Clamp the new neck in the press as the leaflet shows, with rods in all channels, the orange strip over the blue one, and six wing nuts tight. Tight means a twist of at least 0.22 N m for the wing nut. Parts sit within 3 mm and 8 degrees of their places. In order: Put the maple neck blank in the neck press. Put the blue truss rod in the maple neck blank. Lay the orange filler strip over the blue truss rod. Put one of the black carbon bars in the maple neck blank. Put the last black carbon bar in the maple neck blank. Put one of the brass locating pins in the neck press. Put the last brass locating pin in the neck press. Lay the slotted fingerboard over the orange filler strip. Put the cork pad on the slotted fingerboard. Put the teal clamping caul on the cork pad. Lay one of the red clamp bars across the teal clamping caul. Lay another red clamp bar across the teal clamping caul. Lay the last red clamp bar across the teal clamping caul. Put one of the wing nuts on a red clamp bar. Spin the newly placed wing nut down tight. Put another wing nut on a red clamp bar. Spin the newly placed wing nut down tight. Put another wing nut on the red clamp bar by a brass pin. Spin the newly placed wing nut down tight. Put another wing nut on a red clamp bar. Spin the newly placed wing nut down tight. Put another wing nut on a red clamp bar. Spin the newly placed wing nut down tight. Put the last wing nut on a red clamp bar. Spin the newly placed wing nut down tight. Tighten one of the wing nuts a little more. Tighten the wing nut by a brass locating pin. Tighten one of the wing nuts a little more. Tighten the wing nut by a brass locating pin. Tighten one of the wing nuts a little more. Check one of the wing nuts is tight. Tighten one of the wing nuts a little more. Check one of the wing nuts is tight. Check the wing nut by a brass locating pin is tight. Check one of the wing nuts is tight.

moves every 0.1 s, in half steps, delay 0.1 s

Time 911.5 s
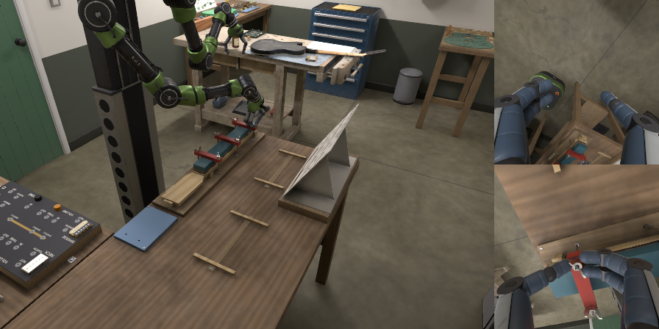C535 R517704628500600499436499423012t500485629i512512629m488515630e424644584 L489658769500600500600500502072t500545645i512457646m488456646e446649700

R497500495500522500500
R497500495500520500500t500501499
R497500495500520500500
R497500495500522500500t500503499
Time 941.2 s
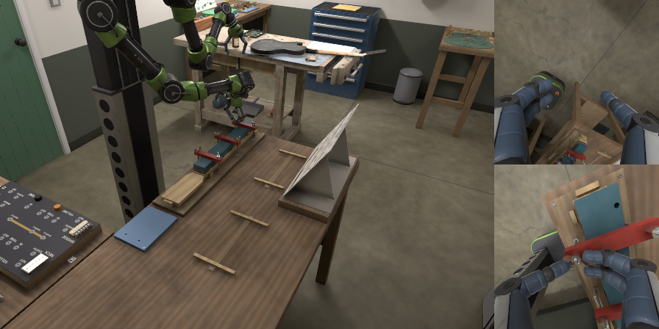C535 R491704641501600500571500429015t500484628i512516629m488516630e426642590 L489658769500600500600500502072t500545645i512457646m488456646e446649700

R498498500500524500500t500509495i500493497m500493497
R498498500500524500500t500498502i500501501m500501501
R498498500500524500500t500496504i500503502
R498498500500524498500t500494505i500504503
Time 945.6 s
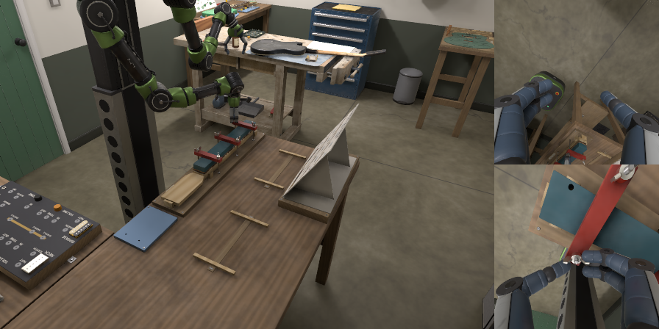C535 R491704642501600499505499400014t500484629i512515631m488515630e414649585 L489658769500600500600500502072t500545645i512457646m488456646e446649700

R500498500500510498500i500498499
hold
hold
hold
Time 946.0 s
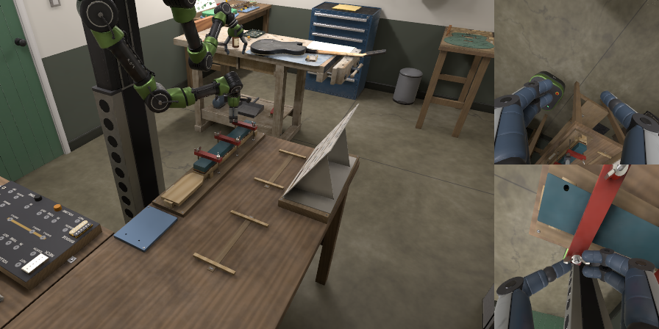C535 R491704642501600499499499400014t500484629i512516631m488515630e413650585 L489658769500600500600500502072t500545645i512457646m488456646e446649701

R498498498500508500500
R500498498500514500500
R500498498500518500500t500502499i500497499
R500498500500520500500
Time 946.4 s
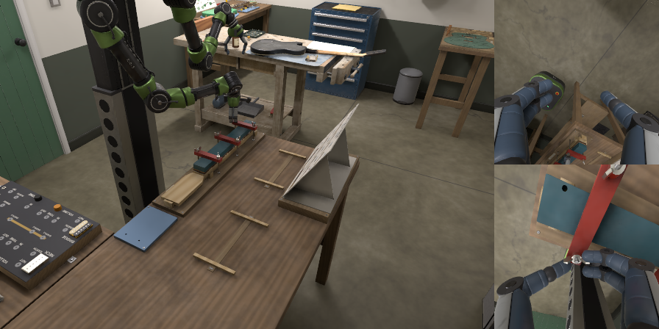C535 R491704642501600499496499400014t500484629i512516631m488515630e413650584 L489658769500600500600500502072t500545645i512457646m488456646e446649701

R498498500500498500500
hold
hold
Ri500497498
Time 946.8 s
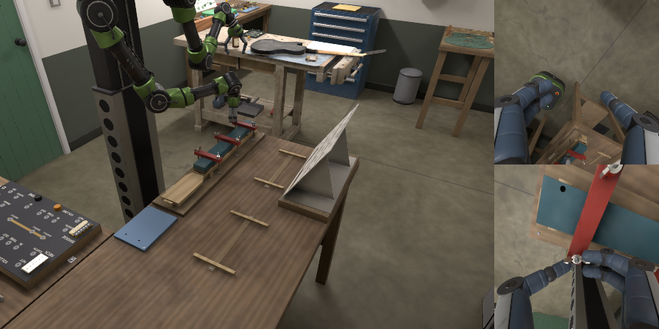C535 R491704642501600499495499400013t500485629i512516631m488515630e413650584 L489658769500600500600500502072t500545645i512457646m488456646e446649701

Rt500501499
R498498498500502500500t500498499i500500498m500504500
R498498498500492500500t500497499
R498498498500478500500i500501499
R498496498500468500500t500497500
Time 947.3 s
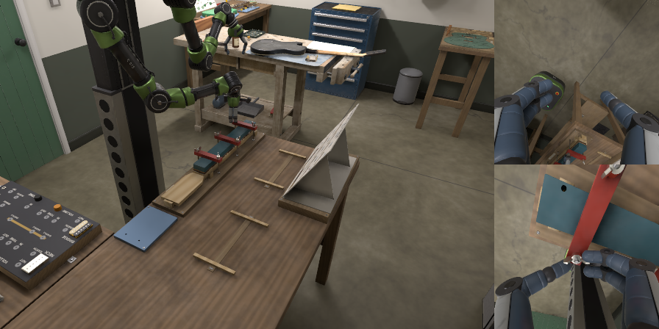C535 R491704642501600499497499400016t500483629i512516630m488517630e413650585 L489658769500600500600500502072t500545645i512457646m488456646e446649700

R497494497500466500500i500502500
R497490497500470500500t500498501
R497484497500476500500i500501501
R498478498500480500500i500501501
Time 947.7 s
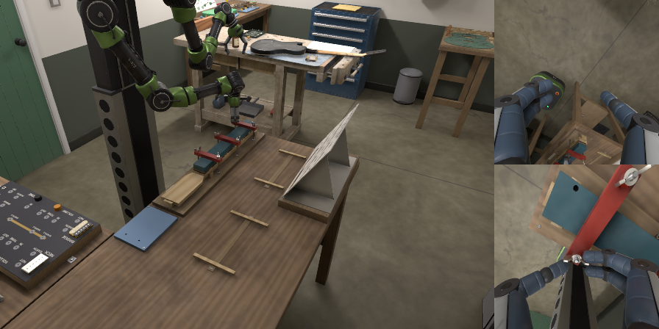C535 R491704642501600499515499401020t500481629i512517630m488518630e415649585 L489658769500600500600500502072t500545645i512457646m488456646e446649700

R498472498500480500500
R506474493500474498500t500501500
R515478487499468496500
R534484477499464496500
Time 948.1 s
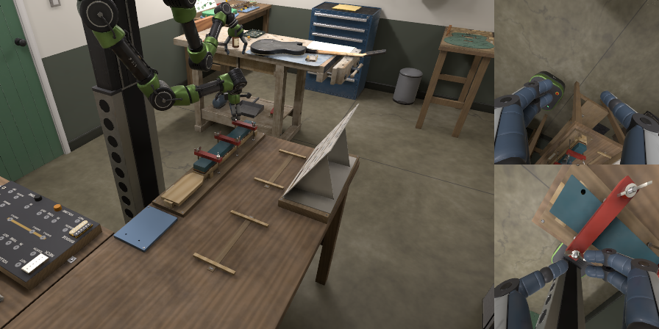C535 R491700641502600499528499404021t500480629i512518631m488518630e418647586 L489658769500600500600500502072t500545645i512457646m488456646e446649700

R550490470499462494500
R564494461499462494500
R571496457499460494500
R574498455499460494500
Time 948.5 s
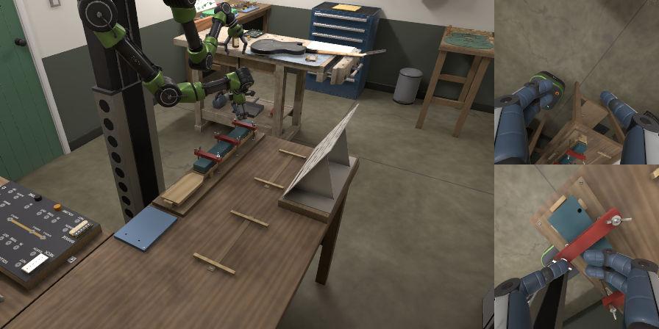C535 R499698637505600500547497412020t500481629i512518631m488518630e425643587 L489658769500600500600500502072t500545645i512457646m488456646e446649700

R571502457502460492500
R557506466502460492500
R543508473502462492500
R524506485501472494500
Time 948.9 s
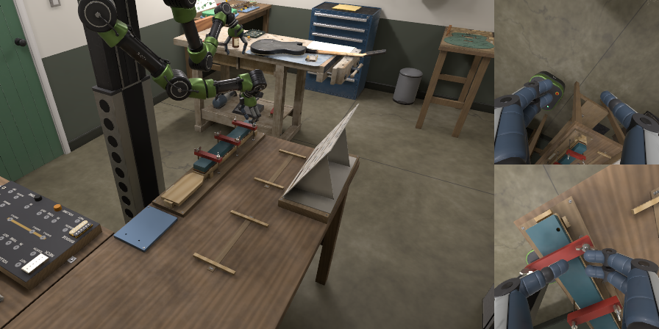C535 R511699630509600502566496425020t500481629i512518631m488518630e436636587 L489658769500600500600500502072t500545645i512457646m488456646e446649700

hold
hold
hold
hold
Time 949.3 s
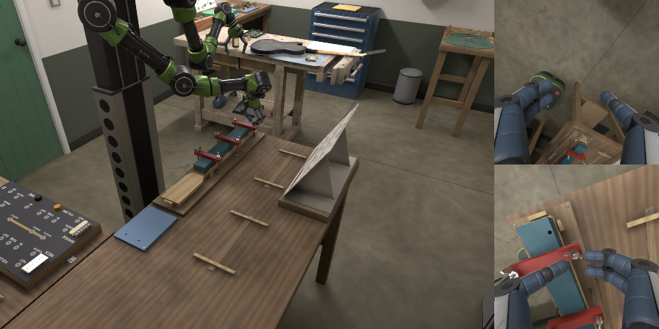C535 R515700628511599504575495434020t500481629i512518631m488518630e440632587 L489658769500600500600500502072t500545645i512457646m488456646e446649700

hold
hold
hold
R498500498
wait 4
R496500501500498500500
R494504501500494500500
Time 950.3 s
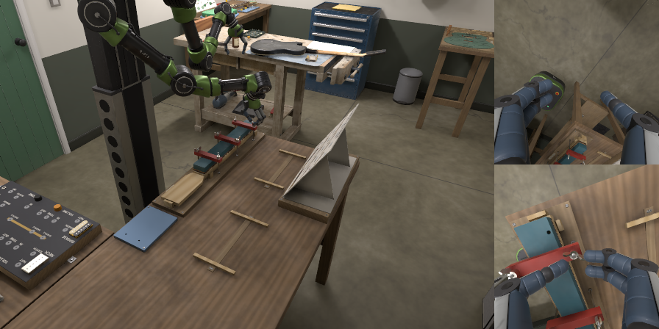C535 R515700628511599504575494434020t500481629i512518631m488518630e440632587 L489658769500600500600500502072t500545645i512457646m488456646e446649700

R494508501
R494510501
R496512501
R496512499
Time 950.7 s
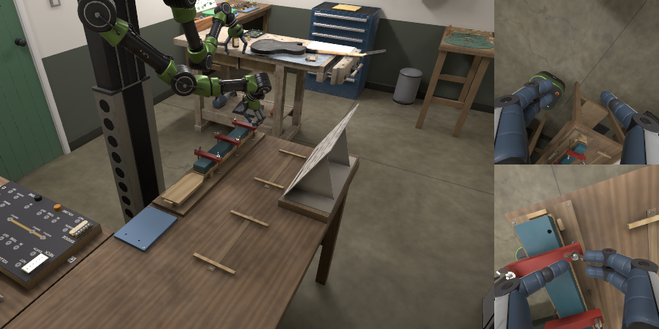C535 R515701628511599504576494436020t500481629i512518631m488518630e441632587 L489658769500600500600500502072t500545645i512457646m488456646e446649700

R496512499
R496510499
R496508499
hold
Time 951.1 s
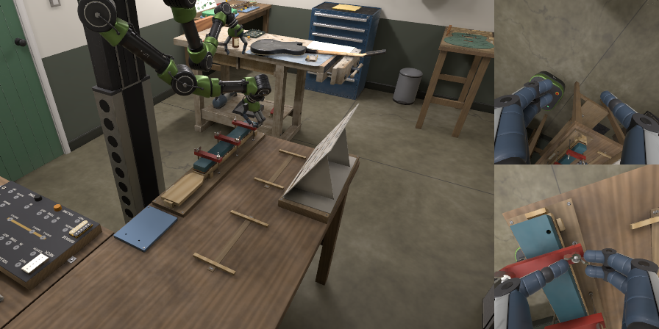C535 R514704628511599504577494436020t500481629i512518631m488518630e441631587 L489658769500600500600500502072t500545645i512457646m488456646e446649700

R498500500
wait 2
Ri500499500
R496498499500508500500t500502500m500499500
R496498501500516500500t500507496i500494497m500495498
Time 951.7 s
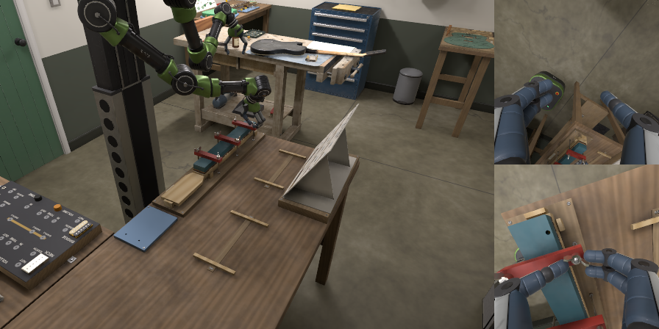C535 R514704629511599504577494436020t500481629i512518631m488518630e441631588 L489658769500600500600500502072t500545645i512457646m488456646e446649700

R496498501500522500500t500502500i500498500m500499500
R496498501500522500500t500507496i500494498m500494498
R496498501500524500500t500511493i500491496m500491496
R498498502500524500500t500509495i500493497m500493497
